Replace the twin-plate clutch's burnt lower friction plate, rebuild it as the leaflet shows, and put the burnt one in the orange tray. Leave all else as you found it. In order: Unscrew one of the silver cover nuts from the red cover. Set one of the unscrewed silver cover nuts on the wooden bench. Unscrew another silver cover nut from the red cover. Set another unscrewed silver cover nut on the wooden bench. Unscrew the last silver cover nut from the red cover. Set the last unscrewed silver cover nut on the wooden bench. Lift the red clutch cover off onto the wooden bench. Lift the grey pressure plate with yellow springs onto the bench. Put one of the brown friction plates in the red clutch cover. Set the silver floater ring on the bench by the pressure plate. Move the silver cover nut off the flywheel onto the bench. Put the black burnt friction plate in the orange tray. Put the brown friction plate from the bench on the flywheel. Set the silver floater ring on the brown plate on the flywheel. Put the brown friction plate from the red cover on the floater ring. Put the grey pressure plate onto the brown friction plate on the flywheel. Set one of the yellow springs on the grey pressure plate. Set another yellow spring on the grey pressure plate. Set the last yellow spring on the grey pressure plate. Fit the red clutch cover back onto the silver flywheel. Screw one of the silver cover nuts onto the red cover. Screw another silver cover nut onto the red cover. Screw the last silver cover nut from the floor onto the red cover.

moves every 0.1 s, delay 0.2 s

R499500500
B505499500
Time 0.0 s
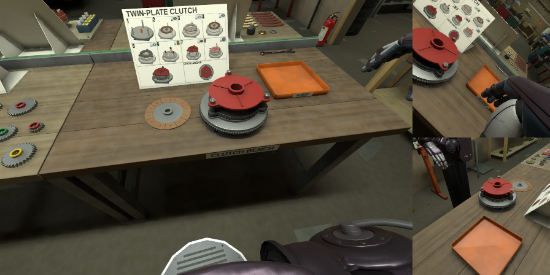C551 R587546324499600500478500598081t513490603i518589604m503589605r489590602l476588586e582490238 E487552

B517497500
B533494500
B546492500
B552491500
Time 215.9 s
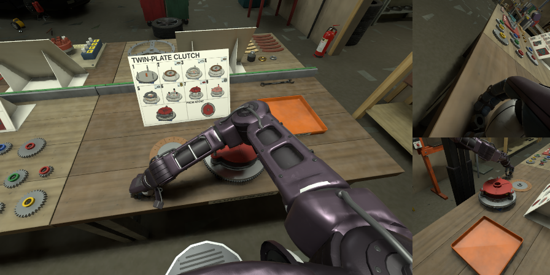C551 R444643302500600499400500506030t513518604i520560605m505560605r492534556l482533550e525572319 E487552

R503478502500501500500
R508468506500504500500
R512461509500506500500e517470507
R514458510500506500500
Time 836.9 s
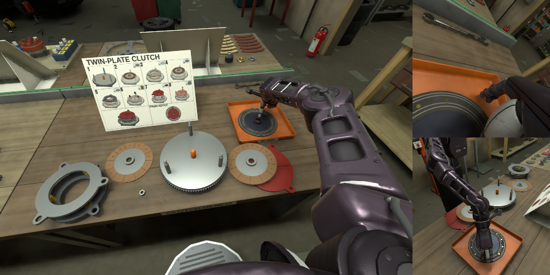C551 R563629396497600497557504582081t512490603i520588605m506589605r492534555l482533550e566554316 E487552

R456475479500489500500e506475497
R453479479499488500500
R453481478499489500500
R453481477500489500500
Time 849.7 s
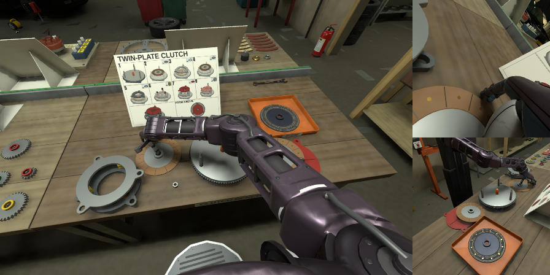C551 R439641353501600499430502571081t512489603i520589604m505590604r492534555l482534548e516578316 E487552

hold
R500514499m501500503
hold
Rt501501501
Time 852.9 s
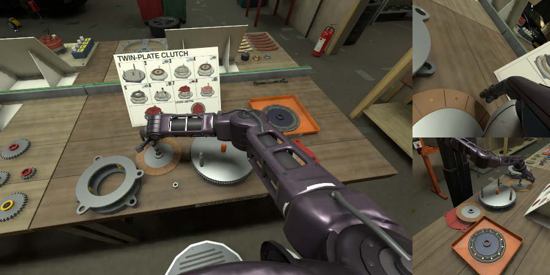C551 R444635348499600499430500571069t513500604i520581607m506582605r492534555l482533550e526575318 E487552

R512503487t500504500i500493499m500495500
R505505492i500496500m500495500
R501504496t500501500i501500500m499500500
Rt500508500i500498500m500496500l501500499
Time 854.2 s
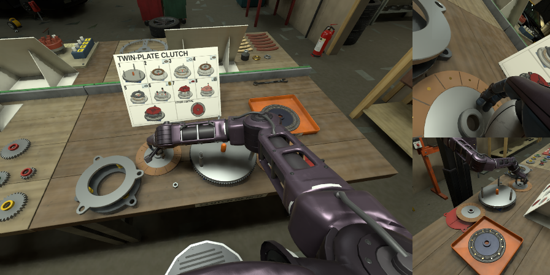C551 R449638343499600500430500571048t513509604i520570605m505569605r492534555l482533550e531578318 E487552

R499504499
R499504499
R499505499
hold
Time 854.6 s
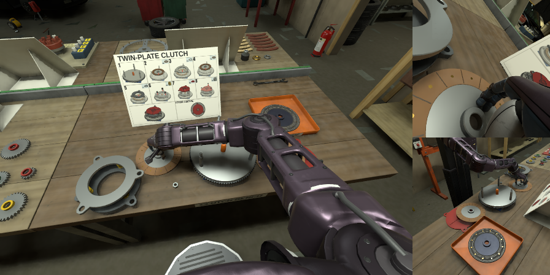C551 R449640343499600500430500571048t513509604i520570605m505569605r492534555l482533550e531579317 E487552

hold
Rt500506500i500495500m500495500
hold
Ri500495500
Ri500495500m500495500
Ri500495500m500496500
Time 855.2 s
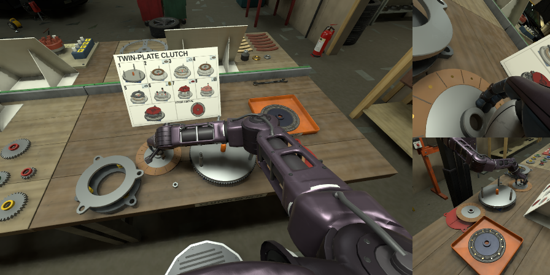C551 R449640343499600500430500571044t512509604i520567605m505565605r492534555l482533550e530579318 E487552

Rt500501500i500495500m500496500
Ri500495500m500501500
Ri500495500m500501500
Ri500495500
Ri500494500
hold
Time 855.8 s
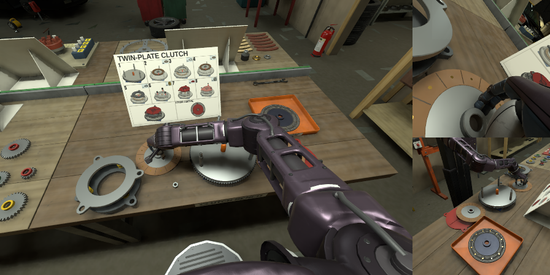C551 R448640343499600500430499571042t512508604i520562606m505563605r492534555l482533550e530579317 E487552

R501505498i500493499
Ri499493499
Ri499497499
Rt501513499i499493499m500495499r500500499l500500499
Rt502524496i498487497m500490497r500500498l500500498
Rt503532492i498483495m500487495l501500498
Ri498483495r500500498l501500498
R500504499t503529492i498481495m499486496r500500498l501500498
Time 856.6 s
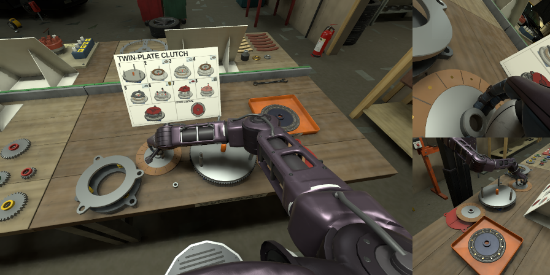C551 R449640343499600500430499571033t512515604i520560605m505560604r492534554l482533549e531579317 E487552

R500503499t503528492r500500498
Rr500500498l500500498
R501502498
R501501498t503529491r500500498l500500498
hold
Rm500487495r500500498l500501498
hold
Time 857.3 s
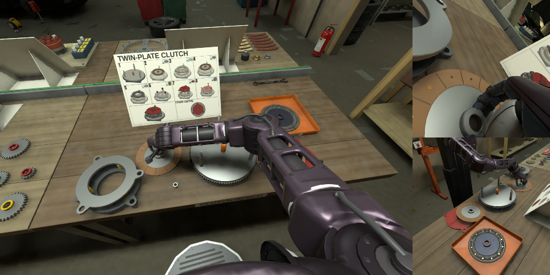C551 R449640343499600500430499571032t512515604i521559606m505559605r492534550l482533545e531579317 E487552

hold
R500501499499500500500r499501499l500501499
R500500499
R500498499499500501500
R500497499498500501500
R500495499498500502500t504526493i497483495m500489496r500501499l500501499
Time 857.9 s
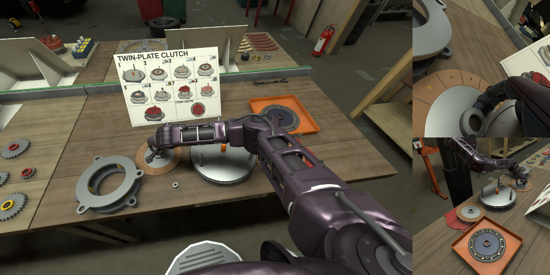C551 R449640343499600499430500571032t512515604i521559606m505559605r491534548l482534543e531579317 E487552

R501493499498500502500t504528492i497482494m500488495
R500493499498500502500t504529491m500487495r500501499
R500494499498500502500r500501500
R499495499498500502500
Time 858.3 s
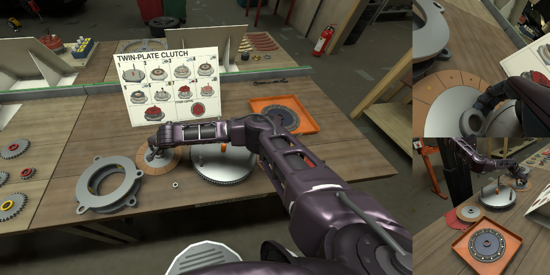C551 R449639343496600496430500571032t512514604i521559606m505559605r491535547l482535542e532579317 E487552

R499494499
hold
R500496499
hold
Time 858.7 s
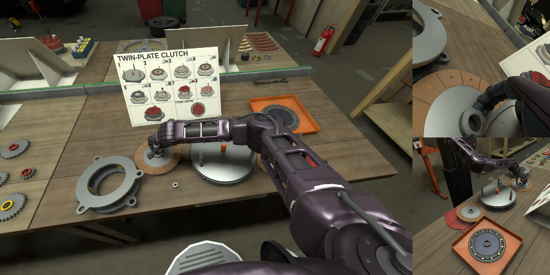C551 R449637343494600494430500571032t513514604i521559606m506559605r492536547l482535542e533578317 E487552

hold
hold
R498498498
R497498497
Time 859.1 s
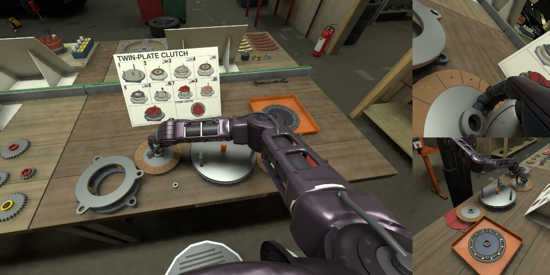C551 R449637343494600494430500571032t513514604i521559606m506559605r492536547l482535542e534578317 E487552

R495499495e496498500
R494498494e495498500
R494498494e495499500
R496498495e497501500
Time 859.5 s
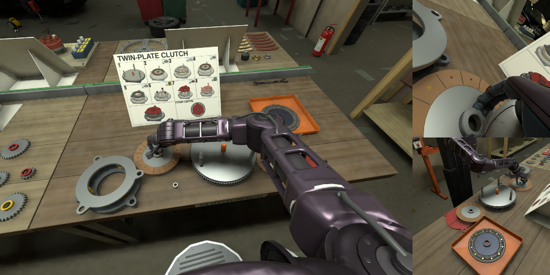C551 R448637342494600494430500571032t513514604i521559606m506559605r492536547l482535542e533578317 E487552

R497499496e497501500
R498500497e498501500
R499502497e498501500
R499502498e499501499
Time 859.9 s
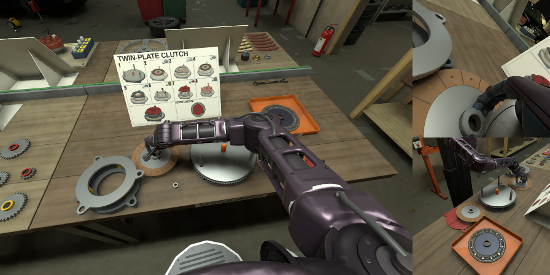C551 R446637341494600494430500571032t513514604i521559606m506559605r492536547l482535542e531579317 E487552

R499503498e499502499
R500504498e499502499
hold
hold
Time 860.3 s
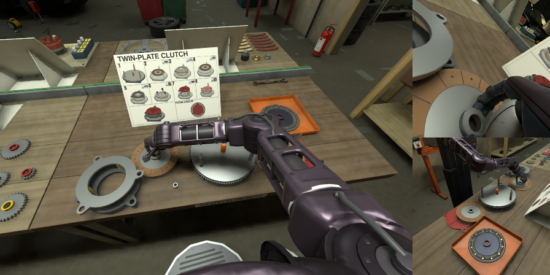C551 R446638341493600494430500571032t512514604i521559606m506559605r492536547l482535542e531579317 E487552

hold
R500505498t503523495i497486497m499491497
Rt501508499i499495499m500497499
Rt500499500i500501500m500501500
Rt500497500i501503500m501503500
Rt500495500i500505500m500505500
Rt500491500i500513500m500511500r500500503l500499503
Rt501491500i499514499m500509500r500499503
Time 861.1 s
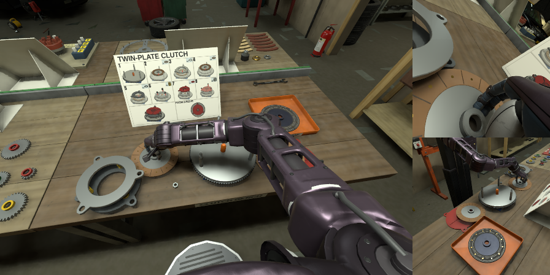C551 R446638341493600494430500571036t512512604i521560606m506561605r492536547l482535542e531579317 E487552

Rt501492500i499513499m500505500r500498506l501498505
Rt501494500i499508499l500499502
Ri500499500r500500503l501498503
Ri500496500r500500502
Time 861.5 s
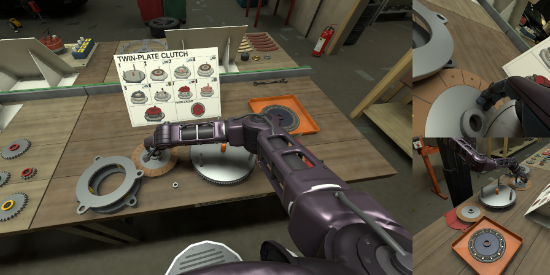C551 R446638341493600494430500571053t512507604i520575605m506571605r492534552l482533547e531579317 E487552

R500504498i500495500r500500502
R500502498m499500500l500500501
R501499498t501497501i500499501
R501496499
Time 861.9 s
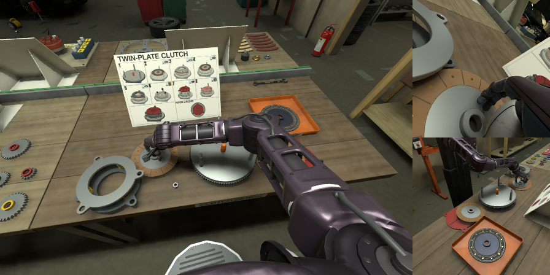C551 R446638341494600494430500571053t512506604i520572605m506570605r492534554l482532549e530579317 E487552

Rt500503500l500501501
R500498499t500509500i500495500m500497500l500501500
Rt500502500i500499500m501500501l500500501
Rt500503500i500498500m500499500
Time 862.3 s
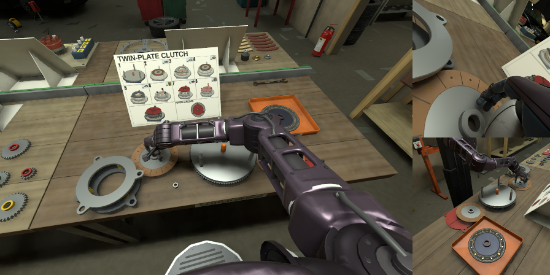C551 R446637341494600494430500571055t513503605i520571606m505571605r492534555l482532549e531578317 E487552

Rt499500500i500502500m500501500
R499498499t500489500i500514500m500513500
R498496500500498500500t500481499i500517500m500520500
R496493501500495500500i500513499
R494492503499493499500i500508498
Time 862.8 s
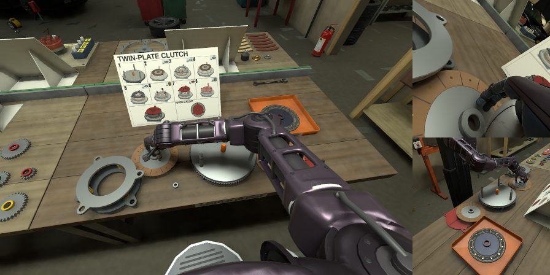C551 R446637340494600494430500571055t513506605i520573606m505573606r492534555l482532550e531578318 E487552

R490493505498492499500
R486495507498491499500
R483497508498490500500
R482500509498491500500
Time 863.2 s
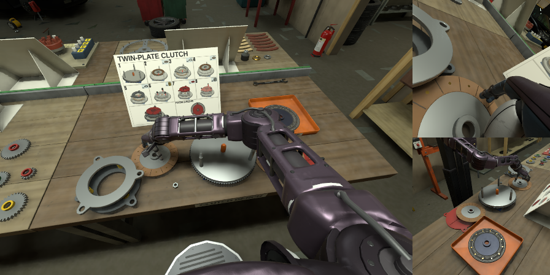C551 R443634342495600491423502563081t513490603i520586605m505589605r492534555l482532550e527574319 E487552

R484502508499493500500
R488503506499495500500
R492502504500496500500
hold
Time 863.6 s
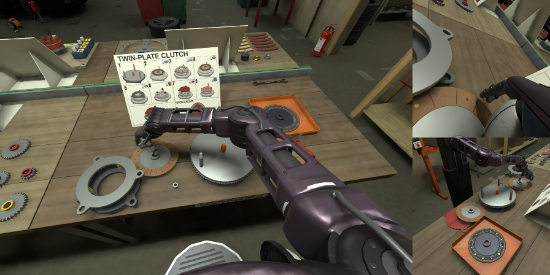C551 R437634346497599488416504554081t513490603i520587605m505589605r492534555l482532550e519574318 E487552

hold
hold
hold
hold
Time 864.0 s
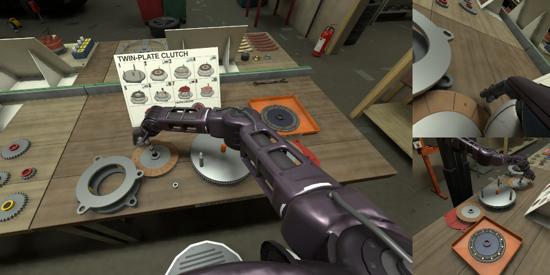C551 R436635347497599488414504552081t513490603i520587605m505589605r492534555l482532550e518574317 E487552

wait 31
R499503499500500499500
R498506499499500498500
R498507499
R499507499500501499500
R500506498
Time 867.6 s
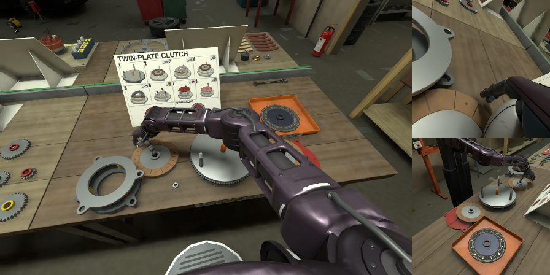C551 R435636347499599487415506552081t513490603i520588605m505589605r492534555l482532550e516575317 E487552

R500506497
R499505497
R499504498
R499502499
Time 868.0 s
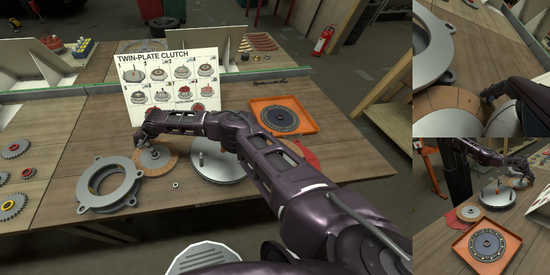C551 R435639347499599487415506552081t513490603i520588605m505589605r492534555l482532550e515576316 E487552

R499501499
hold
R500500499
hold
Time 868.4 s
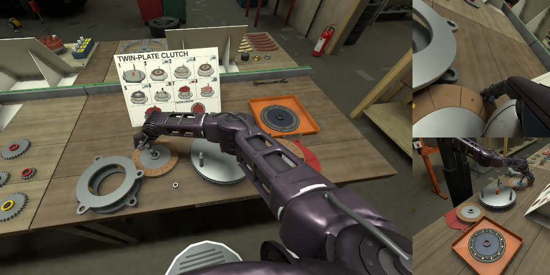C551 R435640347499599487415506552081t513490603i520588605m505589605r492534555l482532550e515577316 E487552

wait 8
Rm501501500
hold
hold
Rt500505501i500497501m500496500
Rt500510501i500495501m499495500
Ri500495500m499495500
Rt500502501i500502499m500495500
Rm500495500
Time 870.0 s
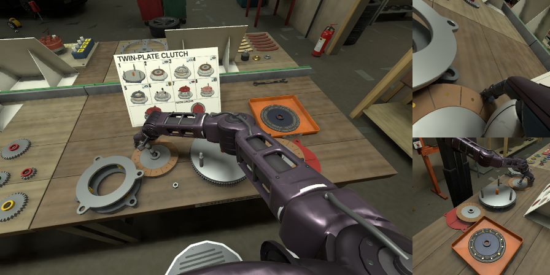C551 R435640347499599487415506552081t513493604i520585606m506587605r492534555l482532550e515577316 E487552

Rt500505501m500499500
Rt500517502i500497501m500497501r500500499l500501499
Rt501526502i500493502m500492501r500500497l501500498
Rt501528500i499489502m500488500l501500498
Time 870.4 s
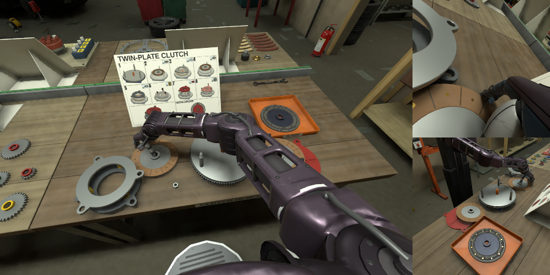C551 R435640347499599487415506552078t513494604i520585606m505584605r492534555l482533550e515577316 E487552

Rm500487500l501500498
Ri499487503m500486500r500500498l501500498
Rt500524501r500500498l500500498
Rr500500498l500500498
hold
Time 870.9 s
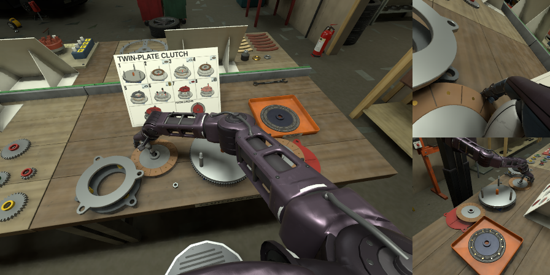C551 R435640347499599487415506552076t513497604i520586605m505585605r492534551l483533547e515577316 E487552

Rm500487500r500500498l500500498
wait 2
R500499499r500501498l500501499
R500498499
R500496499
R500495500
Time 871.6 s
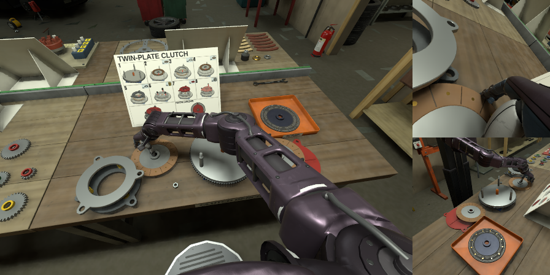C551 R435640347499599487415506552076t513497605i520585606m505584606r492534548l482533544e515577316 E487552

R502494501
R504493503
R506494504
R506494505e503494503
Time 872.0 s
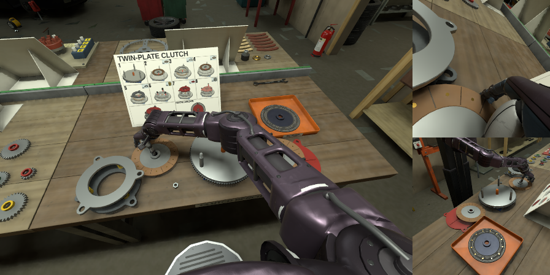C551 R436639347499599488415505552076t512497605i520585606m505585606r492535548l482534544e517576316 E487552

R506494506e502494503
R506495505e502496502
R505496503e502498502
R503497502t502525501m501487500r499501499l500501499e501498501
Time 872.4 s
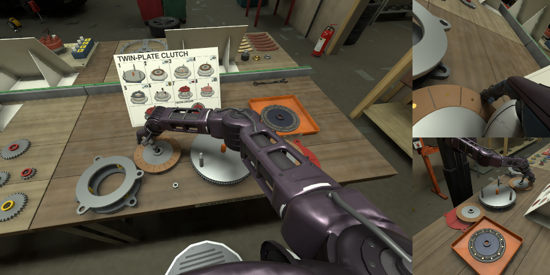C551 R439637350499599488415505552076t512497605i520585606m505585606r492535548l482534544e518575317 E487552

R501497500500500498500
hold
hold
R500498499
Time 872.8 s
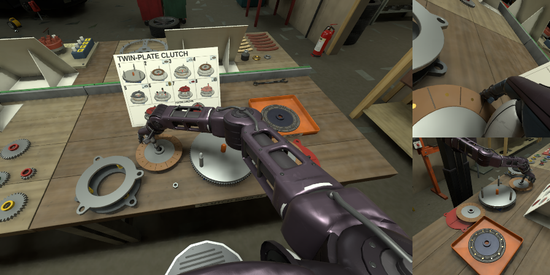C551 R440637351500599488415506552076t513497605i520585606m505585606r491535547l482535543e519574317 E487552

hold
R500497499
R500494498
R500491499500499499500
R501489499
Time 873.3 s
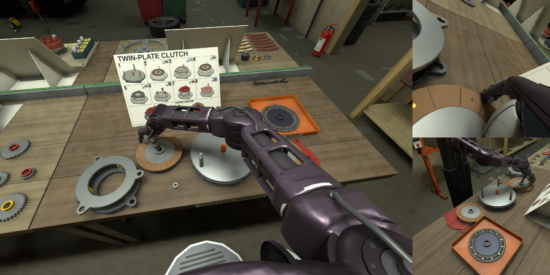C551 R440637351500599488415506552076t513497605i520585606m505585606r491535547l482535543e519574317 E487552

R501488499
R501486498
R501483498500499499500
R502481498501499499500t502524501i498488503r500501500
